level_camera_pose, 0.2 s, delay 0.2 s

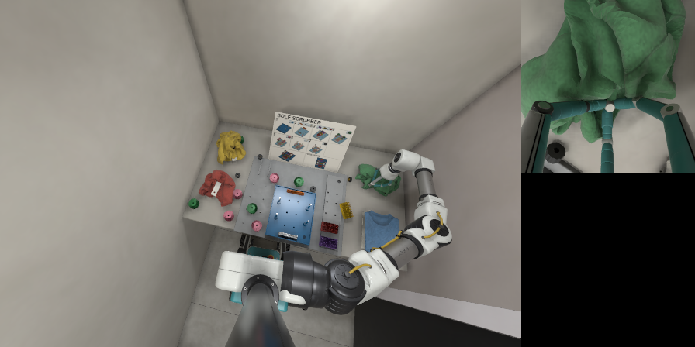R 634 1107 422, 0 100 0, 1 0 -100, 8, tips 0 -9 198, 9 9 199, -8 3 198. Base. Camera 1917, -1 92 40, 100 1 0
R658777356500600500501500400008t500500500i500500500m500500500 B500500500

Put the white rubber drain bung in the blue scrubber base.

R659774355500600500501500400017t500518493i476482488m524488489
